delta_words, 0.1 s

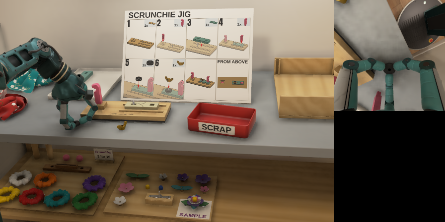R -301 536 1059, 0 100 0, -95 0 -32, 23, tips 0 -20 136, 17 10 136, -17 10 136. Camera 541, -3 43 90, 100 6 0

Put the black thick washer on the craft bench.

R down 2 away 1 close 15t500502499i495498498m504499498
